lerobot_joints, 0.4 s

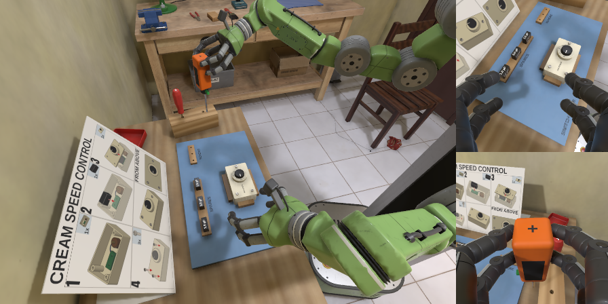R joints 14 12 70 33 72 -83 65, 748 -183 297, 73 54 -42, 60 -80 0, 35, tips 19 -24 146, 18 27 146, -18 26 146, -18 -24 146. L joints 26 -17 79 58 84 -121 75, 568 243 189, 50 -50 -71, -71 -70 0, 76, tips 18 46 147, 18 -46 147, -18 -45 147, -18 45 147. Torso joints 705. Base. Camera 592 468 655, 8 -64 -77, -99 -11 -2
{"right_j1.pos": 14.2, "right_j2.pos": 12.0, "right_j3.pos": 69.9, "right_j4.pos": 33.2, "right_j5.pos": 72.4, "right_j6.pos": -83.1, "right_j7.pos": 65.3, "right_grip.pos": 27, "right_thumb_x.pos": 18.5, "right_thumb_y.pos": -24.1, "right_thumb_z.pos": 145.8, "right_index_x.pos": 18.4, "right_index_y.pos": 26.5, "right_index_z.pos": 146.2, "right_middle_x.pos": -18.4, "right_middle_y.pos": 26.3, "right_middle_z.pos": 146.2, "right_ring_x.pos": -18.4, "right_ring_y.pos": -24.4, "right_ring_z.pos": 146.0, "left_j1.pos": 25.6, "left_j2.pos": -17.4, "left_j3.pos": 78.6, "left_j4.pos": 57.8, "left_j5.pos": 84.1, "left_j6.pos": -121.2, "left_j7.pos": 75.1, "left_grip.pos": 60, "left_thumb_x.pos": 18.4, "left_thumb_y.pos": 45.9, "left_thumb_z.pos": 147.0, "left_index_x.pos": 18.4, "left_index_y.pos": -45.7, "left_index_z.pos": 146.5, "left_middle_x.pos": -18.4, "left_middle_y.pos": -45.2, "left_middle_z.pos": 146.8, "left_ring_x.pos": -18.4, "left_ring_y.pos": 45.2, "left_ring_z.pos": 146.8, "t1.pos": 705.2, "forward.pos": 0.0, "left.pos": 0.0, "turn_left.pos": 0.0}

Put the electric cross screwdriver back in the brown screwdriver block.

{"right_j1.pos": 15.2, "right_j2.pos": 13.3, "right_j3.pos": 67.5, "right_j4.pos": 32.9, "right_j5.pos": 64.3, "right_j6.pos": -74.9, "right_j7.pos": 66.9, "right_grip.pos": 16, "right_thumb_x.pos": 18.4, "right_thumb_y.pos": 12.4, "right_thumb_z.pos": 126.7, "right_index_x.pos": 18.4, "right_index_y.pos": -23.8, "right_index_z.pos": 114.8, "right_middle_x.pos": -18.4, "right_middle_y.pos": -24.5, "right_middle_z.pos": 115.2, "right_ring_x.pos": -18.4, "right_ring_y.pos": 24.6, "right_ring_z.pos": 115.7, "left_j1.pos": 25.6, "left_j2.pos": -17.5, "left_j3.pos": 78.7, "left_j4.pos": 57.9, "left_j5.pos": 84.1, "left_j6.pos": -121.2, "left_j7.pos": 75.1, "left_grip.pos": 59, "left_thumb_x.pos": 18.4, "left_thumb_y.pos": 45.8, "left_thumb_z.pos": 147.0, "left_index_x.pos": 18.4, "left_index_y.pos": -45.7, "left_index_z.pos": 146.7, "left_middle_x.pos": -18.4, "left_middle_y.pos": -46.1, "left_middle_z.pos": 146.8, "left_ring_x.pos": -18.4, "left_ring_y.pos": 46.0, "left_ring_z.pos": 146.9, "t1.pos": 705.3, "forward.pos": -0.1, "left.pos": 0.1, "turn_left.pos": 0.0}
